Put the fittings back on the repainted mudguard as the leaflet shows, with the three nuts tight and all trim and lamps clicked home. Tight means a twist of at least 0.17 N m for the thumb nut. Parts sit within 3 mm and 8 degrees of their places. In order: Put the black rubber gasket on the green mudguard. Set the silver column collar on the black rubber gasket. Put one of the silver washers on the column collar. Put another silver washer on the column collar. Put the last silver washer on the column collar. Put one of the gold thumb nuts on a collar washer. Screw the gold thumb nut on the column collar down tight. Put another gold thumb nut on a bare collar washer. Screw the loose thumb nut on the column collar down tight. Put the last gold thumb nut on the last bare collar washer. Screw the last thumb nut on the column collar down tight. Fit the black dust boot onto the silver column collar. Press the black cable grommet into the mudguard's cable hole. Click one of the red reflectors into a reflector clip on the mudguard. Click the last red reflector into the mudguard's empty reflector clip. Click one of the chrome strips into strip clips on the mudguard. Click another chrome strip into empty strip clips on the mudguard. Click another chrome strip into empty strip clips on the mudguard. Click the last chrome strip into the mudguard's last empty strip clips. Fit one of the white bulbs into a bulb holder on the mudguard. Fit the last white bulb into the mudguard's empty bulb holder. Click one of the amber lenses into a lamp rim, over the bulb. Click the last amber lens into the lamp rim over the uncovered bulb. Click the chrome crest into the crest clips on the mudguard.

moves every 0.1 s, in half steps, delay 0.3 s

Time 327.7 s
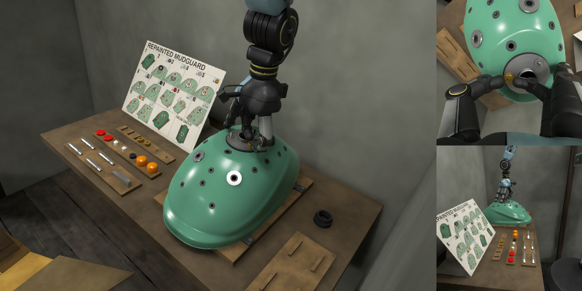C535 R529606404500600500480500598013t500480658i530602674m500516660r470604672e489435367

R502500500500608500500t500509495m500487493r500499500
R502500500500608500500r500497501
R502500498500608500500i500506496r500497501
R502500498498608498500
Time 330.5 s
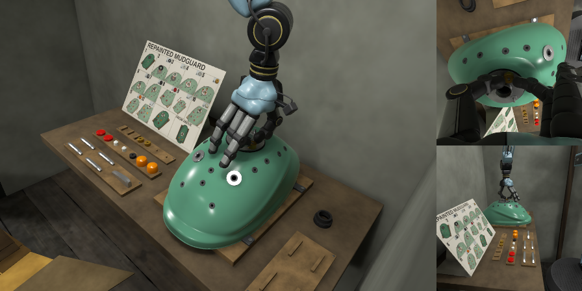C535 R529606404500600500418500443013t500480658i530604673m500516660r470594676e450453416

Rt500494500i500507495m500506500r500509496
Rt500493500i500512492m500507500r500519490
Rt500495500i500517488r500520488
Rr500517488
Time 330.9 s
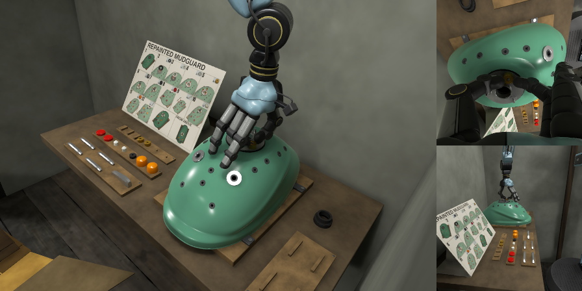C535 R529606404500600500418500443016t500479658i530602674m500518661r470595676e450453416

Ri500508494r500512491
Ri500505496r500508493
R500500498500478500500i500505496r500505496e517482484
R502500498500442500500t500501500e533466466
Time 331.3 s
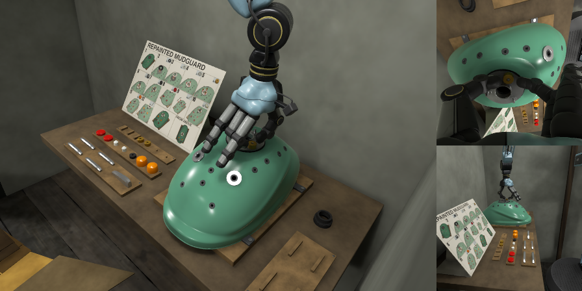C535 R529606404500600500418500443028t500473658i530615665m500524661r470616664e450453416

R503498497500418500500i500505496
R502498500500412500500i500504496
R501498504500410500500
R500500502500408500500i500502498
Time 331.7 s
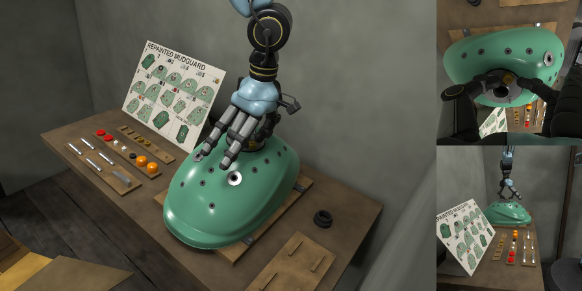C535 R529606404500600500431500427029t500473658i530620661m500525661r470624657e454449412

R502500498500406500500
R500500498500404500500
R498500500500404500500
R500500500500402500500
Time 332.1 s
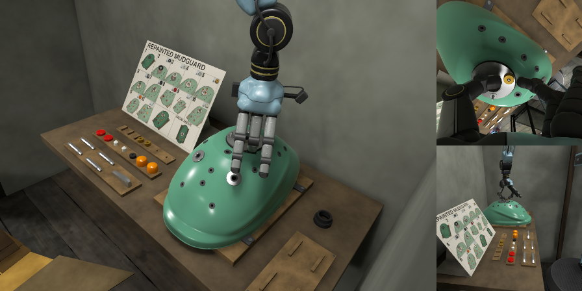C535 R530606404500600500494500400028t500473658i530624657m500525661r470624657e460444405

R502500500500398502500
R502500500500396502500
R500500502500396500500
R498500502500398500500
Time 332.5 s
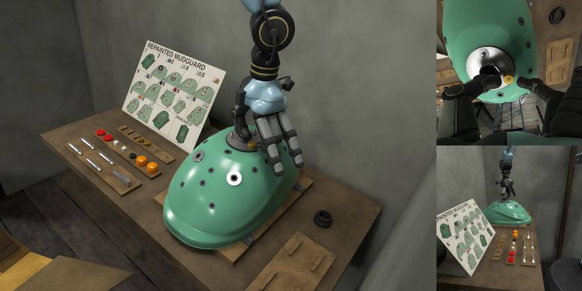C535 R530606404501600500564499423028t500474658i530625657m500525661r470624657e468439396

R500500502500398500500
R500498502500396502500
R500498502500398502500
R500504500502416500500
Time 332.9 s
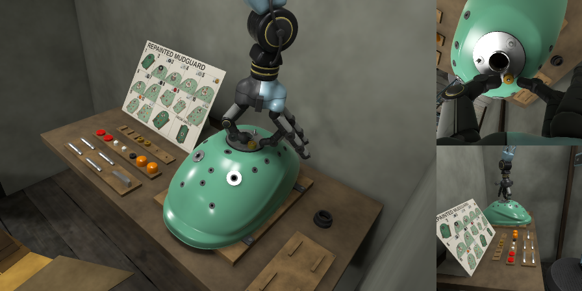C535 R530606404500600499600500492028t500474658i530625657m500525661r470624657e475436387

R498514500502444500500m500499500
R498514500500472502500t500504500m500495500
R500508500t500505500m500494500
R500500500500504500500m500494500
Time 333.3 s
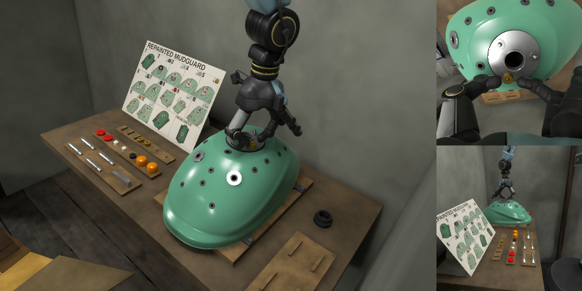C535 R530606404500600500578500562028t500474658i530625657m500525661r470624657e482435378

R500498498500508500500t500499500m500494500
R500498500500508500500m500494499
R502500500500506500500t500503498i500498501m500493496r500499501
R500500498500518500500t500510494i500493506m500485490r500496503
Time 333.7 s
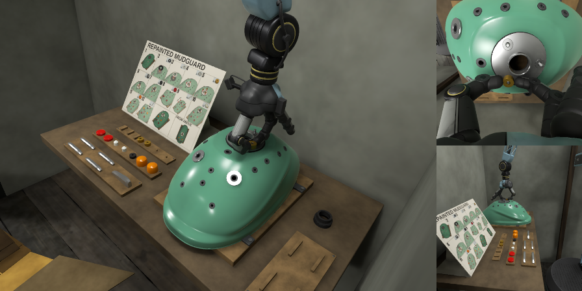C535 R530608404500600500571500571020t500477658i530625657m500520661r470624657e484436377

R499500496500538500500t500516491i500493506m500478485r500492506
R502498498500550500500t500516491i500492506m500476484r500493506
R502496498500554500500i500492506r500492506e480500527
R500496498500554498500t500516492i500492506m500475484r500492506
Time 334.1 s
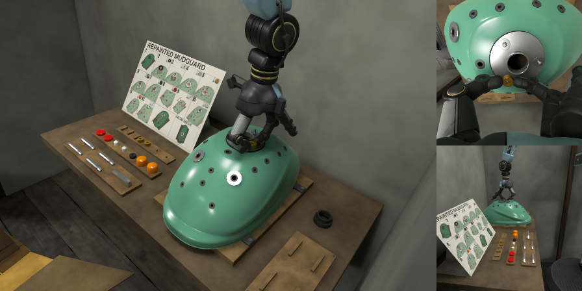C535 R530608404500600500576500564016t500477658i530622659m500517660r470623658e483436378

R500498498500552498500i500492505m500474484r500492506
R500498498500552500500i500492505r500492505
R500498498500554500500t500515492i500492505m500475485r500492505
R500498498500540500500t500507496i500499501m500487493r500498501
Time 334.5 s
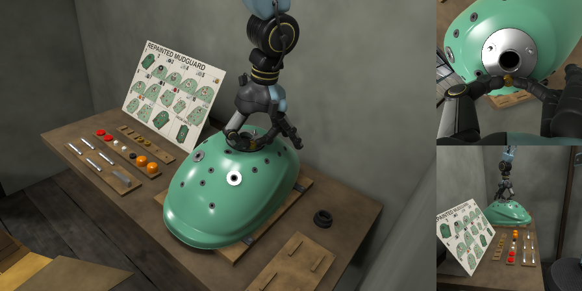C535 R530608404500600500595500530013t500479657i530613666m500515659r470613666e479437383

R500500500500518500500t500500499i500505497m500499500r500505497
Rm500500499r500506496
R500500500t500499499m500500499
Rm500500499
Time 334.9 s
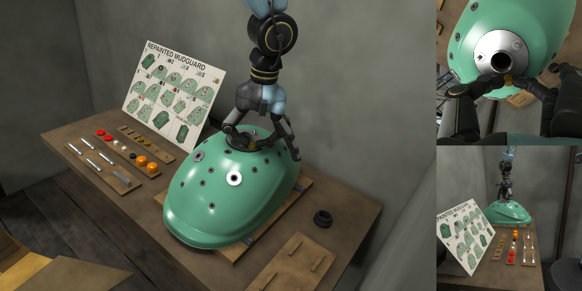C535 R530608404500600500600500495013t500479658i530604672m500516661r470605671e476437387

Rt500499500m500500499
Rt500496500i500502499m500505499r500502499
Rt500493501i500508494m500508499r500508495
Ri500510492r500510492
